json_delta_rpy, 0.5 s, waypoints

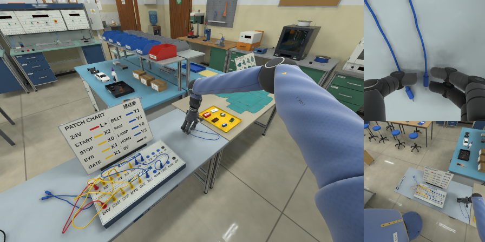R 945 -87 24, -4 13 -99, -73 68 12, 21, tips 0 -24 158, 15 19 160, -15 20 160. Base. Head -2 38. Camera 146 -6 752, 78 -3 -62, -3 -100 0

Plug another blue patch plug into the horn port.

{"arm": {"position": {"x": -4.9, "y": 1.8, "z": -20.0}, "rotation": {"roll": 3.8, "pitch": -4.6, "yaw": -1.1}, "thumb": {"thumb_x": 0.0, "thumb_y": 0.4, "thumb_z": -0.2}, "index": {"index_x": 0.0, "index_y": 1.1, "index_z": 0.3}, "middle": {"middle_x": 0.0, "middle_y": 1.1, "middle_z": 0.3}}, "base": {"forward": 0.0, "left": 0.1, "turn_left": 0.1}}
